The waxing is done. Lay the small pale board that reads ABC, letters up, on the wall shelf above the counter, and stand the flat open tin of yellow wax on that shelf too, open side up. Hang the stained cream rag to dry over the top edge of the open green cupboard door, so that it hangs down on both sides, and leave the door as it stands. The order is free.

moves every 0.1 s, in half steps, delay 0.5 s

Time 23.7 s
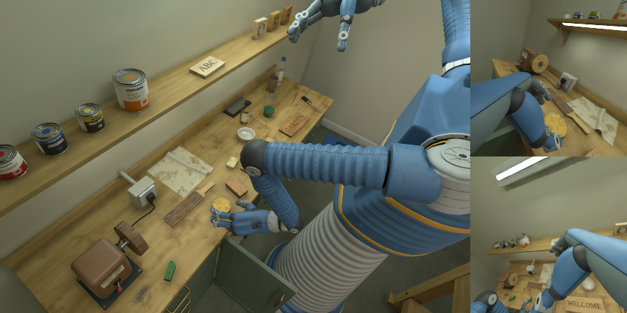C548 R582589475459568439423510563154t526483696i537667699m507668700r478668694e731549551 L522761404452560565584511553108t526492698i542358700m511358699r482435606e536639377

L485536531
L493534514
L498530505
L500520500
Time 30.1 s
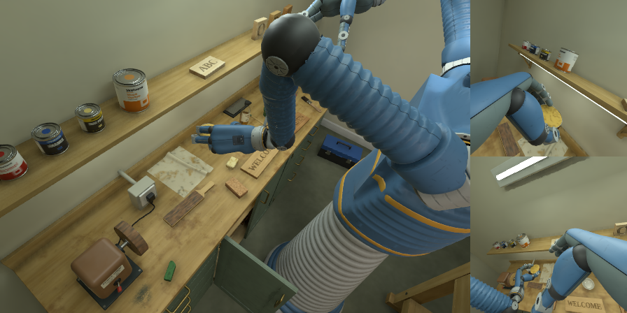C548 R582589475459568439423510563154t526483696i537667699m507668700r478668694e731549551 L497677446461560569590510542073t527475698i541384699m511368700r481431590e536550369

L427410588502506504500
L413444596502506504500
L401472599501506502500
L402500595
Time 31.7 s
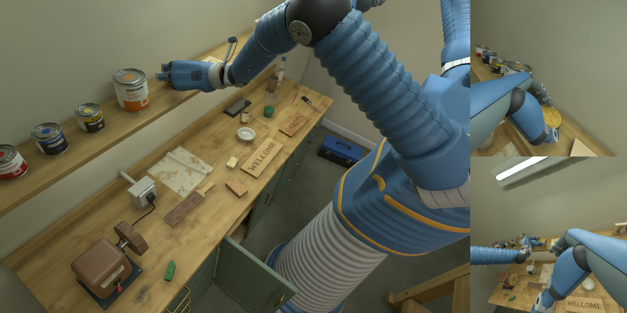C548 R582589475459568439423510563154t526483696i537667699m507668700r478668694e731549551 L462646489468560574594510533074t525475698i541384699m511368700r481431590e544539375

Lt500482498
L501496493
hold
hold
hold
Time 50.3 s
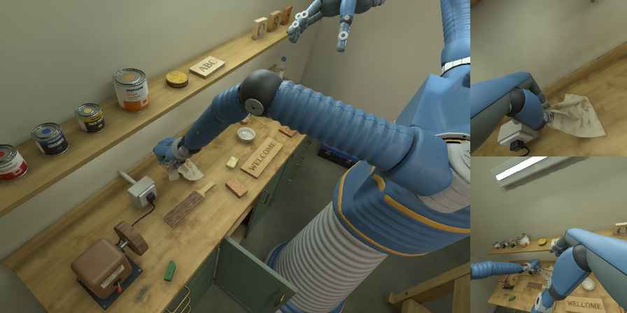C548 R581589475459568439423510563154t526483696i537667699m507668700r478668694e731549551 L458742448503600504581500442000t528429695i529403698m511428601r481431590e530586381

L623448416515494485500
L625456416516496482500
L627460415517496479500
L626462413517496479500
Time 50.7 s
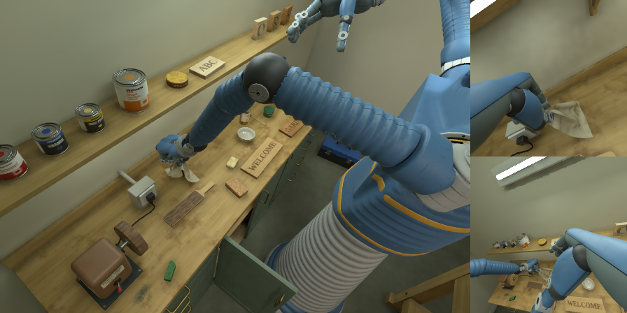C548 R581589475459568439423510563154t526483696i537667699m507668700r478668694e731549551 L464731444503600507582502443000t528429695i529403698m511428601r481431590e530575379

L625460411519494479500
L625458411519494479500
L624456409521494478500
L624456409521494478500
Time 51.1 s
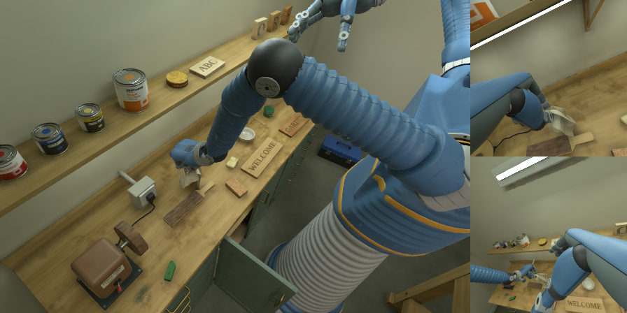C548 R582589475459568439423510563154t526483696i537667699m507668700r478668694e731550551 L483723432506599516584503447000t528429695i529403698m511428601r481431590e529561364

L622456408522492480500
L622456408522492480500
L622460408522492480500
L623472407524494479500
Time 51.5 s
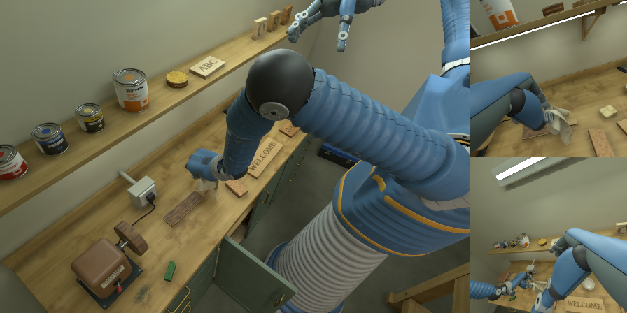C548 R581589475459568439423510563154t526483696i537667699m507668700r478668694e731550551 L502716419513596526587502450000t528429695i529403698m511428601r481431590e527555342

L622504415524494479500
L618540425524494479500
L601568441520494481500
L583582455517494484500
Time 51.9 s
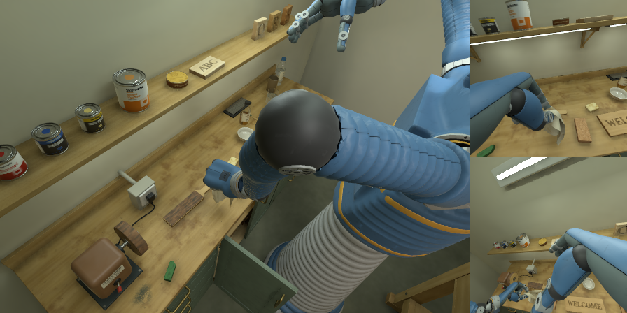C548 R581589475459568439423510563154t526483696i537667699m507668700r478668694e731550551 L520709405519591538589500455000t528429695i529403698m511428601r481431590e529555314

L566584465516496487500
L553580471512496488500
L546572471511496491500e523598453
L540566472509494492500e503574488
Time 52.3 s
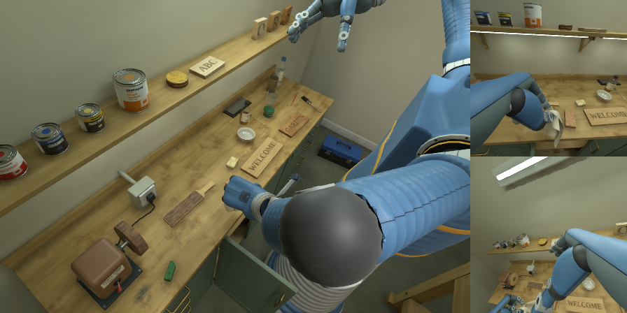C548 R582589475459568439423510563154t526483696i537667699m507668700r478668694e731550551 L539709392526583550591497458000t528429695i529403698m511428601r481431590e536565285

Re492500501 L538564473509494492500e485558520
L538568473509494492500e468552547
L541572474509496492500e453550568
L543576473509496492500e446556587
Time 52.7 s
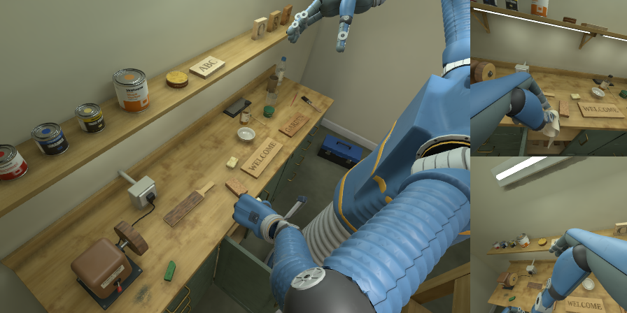C548 R581589475459568439423510563154t526483696i537667699m507668700r478668694e730550551 L549722388530576557591494460000t528429695i529403698m511428601r481431590e541588268

L546584471509496492500e444572603
L548594466509494492500e445590620
L550606459511494491500e448610638
L540616446511494491500e467620621
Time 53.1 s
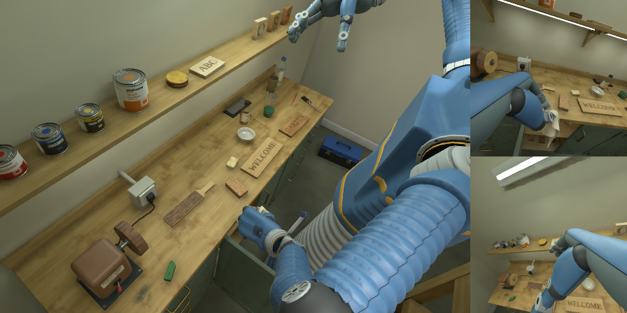C548 R581589475459568439423510563154t526483696i537667699m507668700r478668694e730550551 L555733384531572562592492463000t528429695i529403698m511428601r481431590e541599267

L521616432510496489500e491616585
L485598415e508582534
L452572399
L427544386
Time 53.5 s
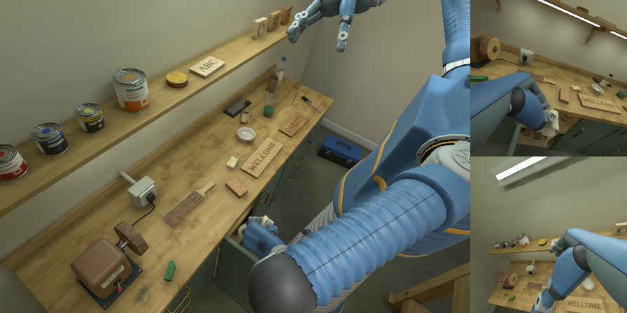C548 R581589475459568439423510563154t526483696i537667699m507668700r478668694e730550551 L561746379532566568593491464000t528429695i529403698m511428601r481431590e533609281

L415528380
L414534382
L419552393496498502500
L436584412
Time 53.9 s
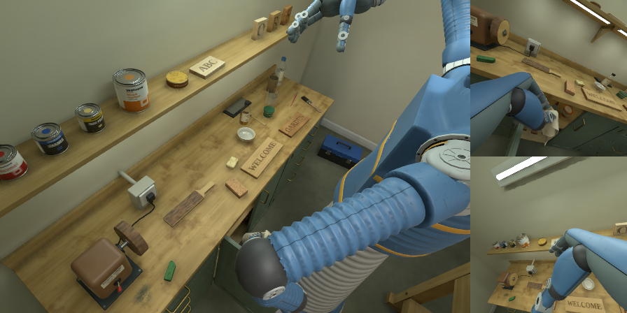C548 R581589475459568439423510563154t526483696i537667699m507668700r478668694e730550551 L563763369534559573593488466000t528429695i529403698m511428601r481431590e530628296

L453604436
L476612465
L493606490e539606531
L509590511
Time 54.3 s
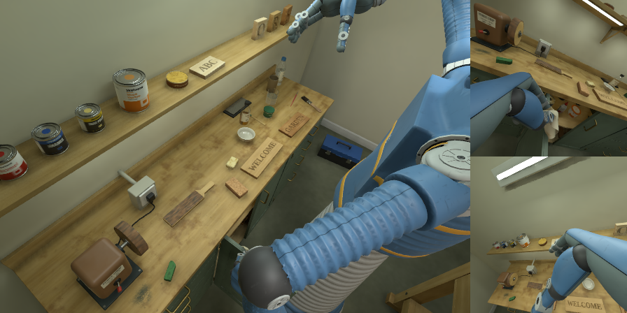C548 R581589475459568439423510563154t526483696i537667699m507668700r478668694e730550551 L550769350535559573593488465000t528429695i529403698m511428601r481431590e531629292

L518576523
L521556524
L520538522495496504500
L513520514
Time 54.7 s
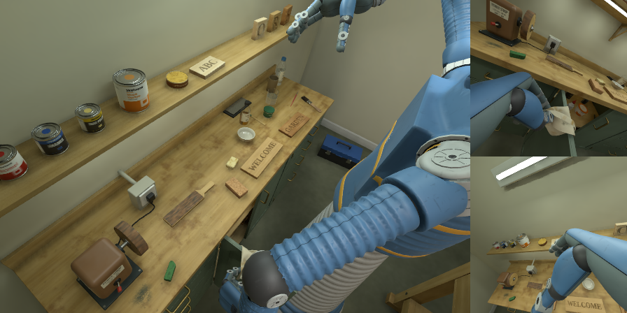C548 R581589475459568439423510563154t526483696i537667699m507668700r478668694e731550551 L542785340536558573593487464000t528429695i529403698m511428601r481431590e536643296

hold
hold
hold
hold
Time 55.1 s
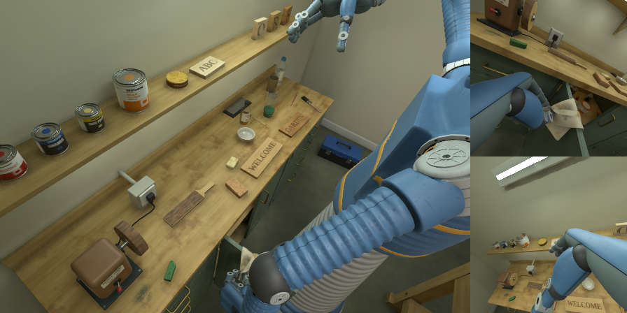C548 R581589475459568439423510563154t526483696i537667699m507668700r478668694e731550551 L544797343535559573593487465000t528429695i529403698m511428601r481431590e541656300

hold
hold
L503498501
hold
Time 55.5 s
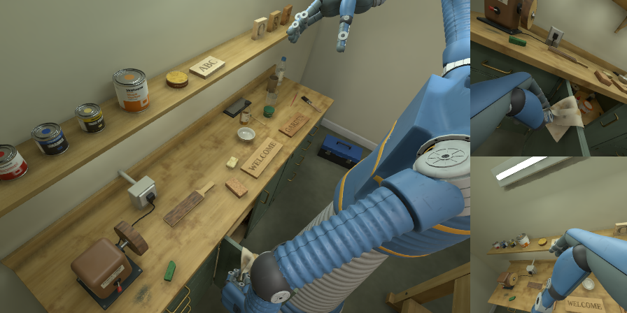C548 R581589475459568439423510563154t526483696i537667699m507668700r478668694e730550551 L545799344534560573593488467000t528429695i529403698m511428601r481431590e543659301

L503498503
hold
hold
hold
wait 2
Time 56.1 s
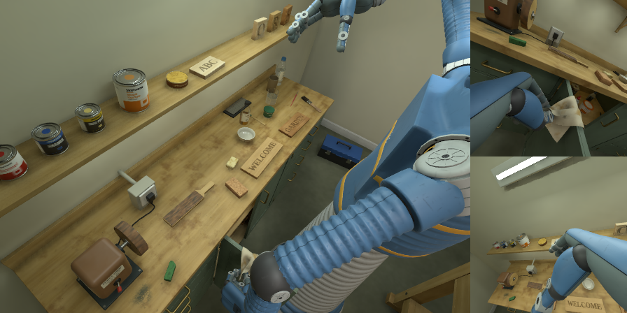C548 R581589475459568439423510563154t526483696i537667699m507668700r478668694e730550551 L545799344534560573593488467000t528429695i529403698m511428601r481431590e542658301

hold
hold
hold
hold
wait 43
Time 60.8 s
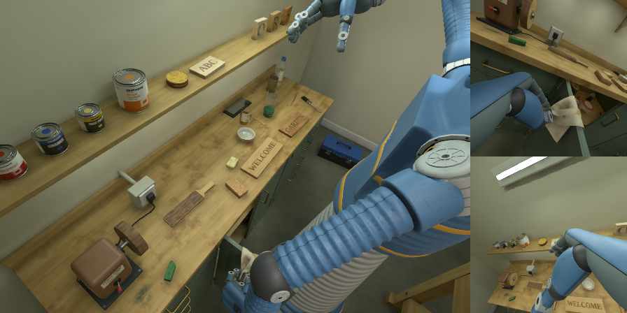C548 R581589475459568439423510563154t526483696i537667699m507668700r478668694e730550551 L545800345534560573593488467000t528429695i529403698m511428601r481431590e542658301

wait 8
Lt501487495i502515495m500500501r500500501
Lt499506500i500502499m500499505r500502506
Lt499531503i498483501m500504510r500505511
Lt499540504i497474502m500500511r500502509
Lt499537502i497475502m500501507r500501509
Lt500519500i499488501m500500504r500500507
Lt500507499m499500507
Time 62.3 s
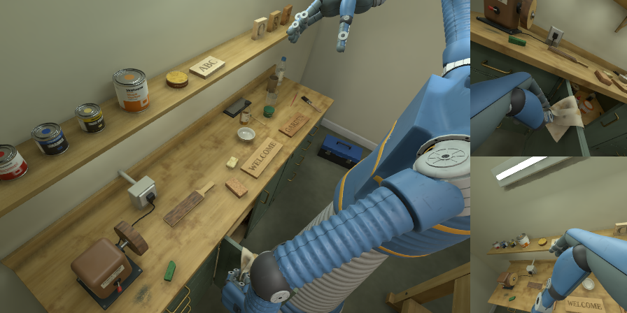C548 R581589475459568439423510563154t526483696i537667699m507668700r478668694e730550551 L545800345534560573593488467000t528429695i529403698m511428601r481431590e542658301

Lt500502500
hold
hold
L499496494
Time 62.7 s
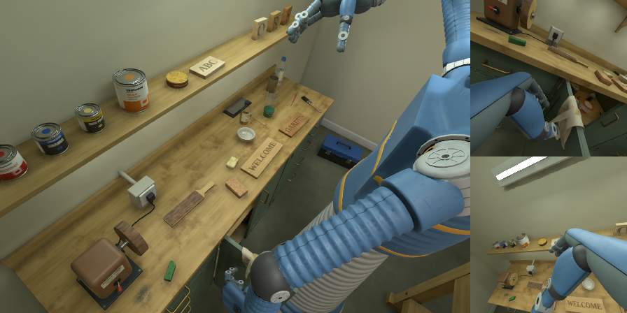C548 R581589475459568439423510563154t526483696i537667699m507668700r478668694e730550551 L545800345534560573593488467040t527470698i526378700m511430613r481435603e542658301

L489494481
L474488461498502501500
L455476437
L443456422
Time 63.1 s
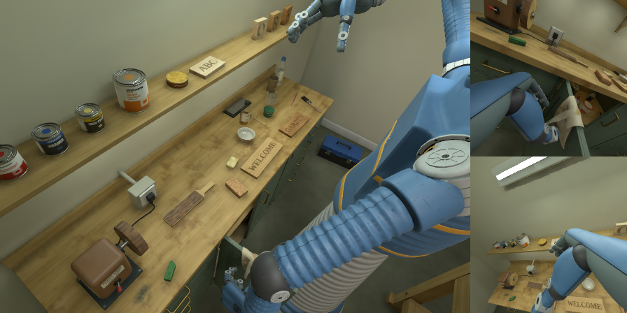C548 R581589475459568439423510563154t526483696i537667699m507668700r478668694e730550551 L545800345534560573593488466044t527474698i527377700m510430619r481435606e542658301

L440428421e479440457
L448402429e469412448
L461380445
L474368461
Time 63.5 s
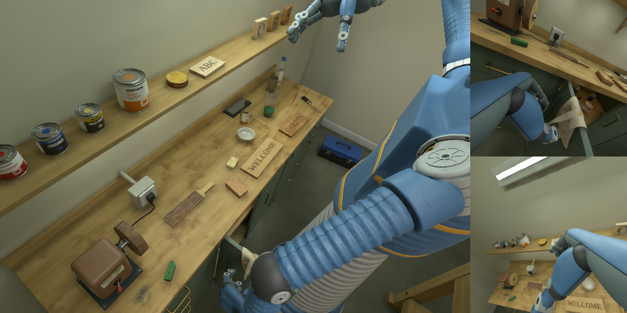C548 R581589475459568439423510563154t526483696i537667699m507668700r478668694e730550551 L543799341534560572593488466045t527474698i527377700m510430619r481435606e543658301

L485364476e479362426
L492368486e503364405
L497384493e518382405
L500402496e519408429
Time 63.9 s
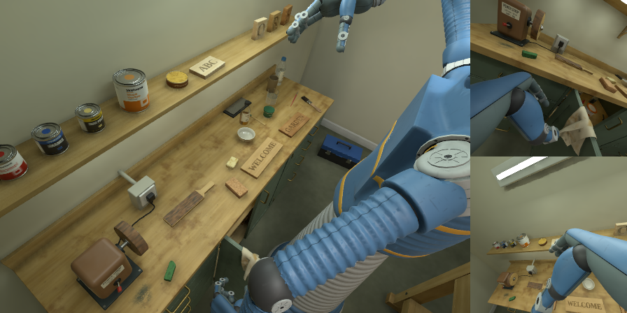C548 R581589475459568439423510563154t526483696i537667699m507668700r478668694e730550551 L534789329534561572593488466045t526474698i527377700m510430619r481435606e540650295

L502428499
L503452501
L502472504
hold
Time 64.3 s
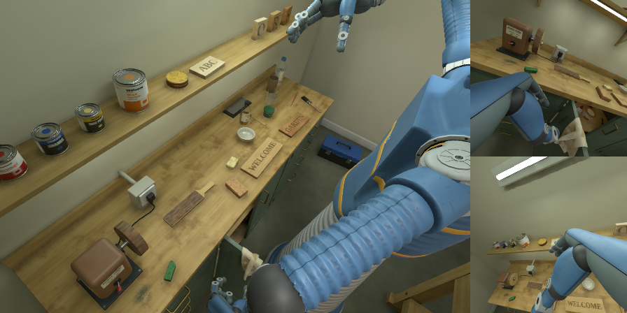C548 R581589475459568439423510563154t526483696i537667699m507668700r478668694e731550551 L531769325533562571594488467045t526473698i527377700m510430619r481435606e535627283

hold
hold
hold
hold
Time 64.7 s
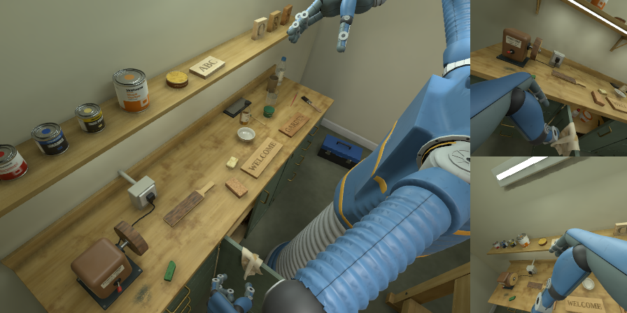C548 R581589475459568439423510563154t526483696i537667699m507668700r478668694e731550551 L530758324533562571593488466045t527473698i527377700m510430619r481435606e538613272

hold
L503494501
L501494502
hold
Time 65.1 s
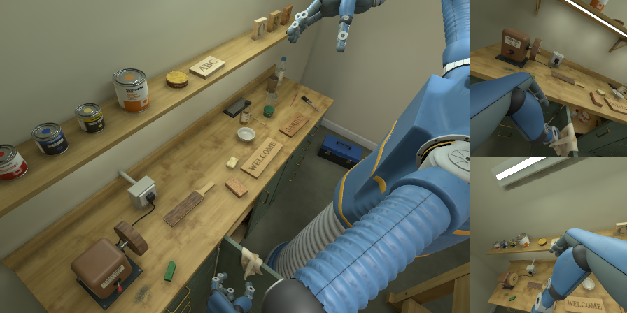C548 R581589475459568439423510563154t526483696i537667699m507668700r478668694e731550551 L530757325534561572593488466045t526473698i527377700m510430619r481435607e538612272

hold
hold
hold
hold
hold
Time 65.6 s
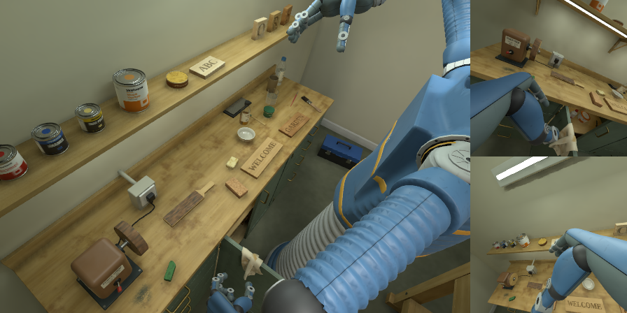C548 R581589475459568439423510563154t526483696i537667699m507668700r478668694e731550551 L530757325534561572593488466045t526473698i527377700m510430619r481435606e538612272

hold
hold
hold
hold
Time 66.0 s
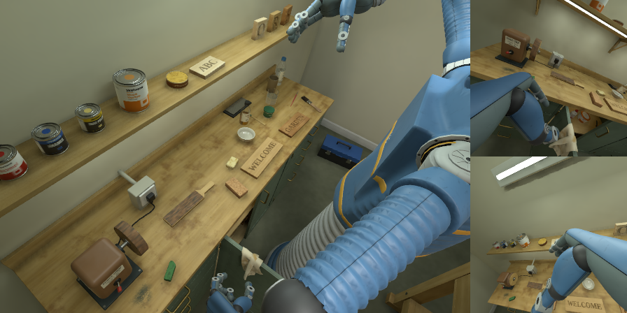C548 R581589475459568439423510563154t526483696i537667699m507668700r478668694e731550551 L530757325534561572593488466045t526473698i527377700m510430619r481435607e538612272

hold
hold
hold
hold
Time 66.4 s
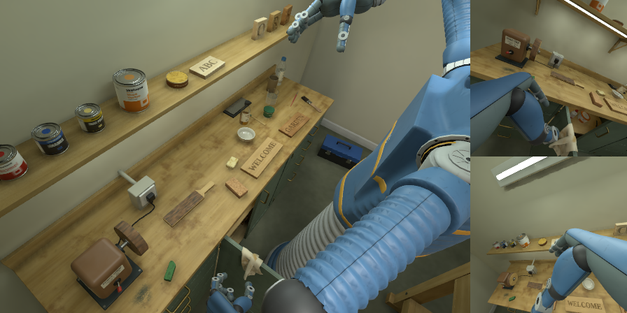C548 R581589475459568439423510563154t526483696i537667699m507668700r478668694e731550551 L530757325534561572593488466045t526473698i527377700m510430619r481435607e538612272

done
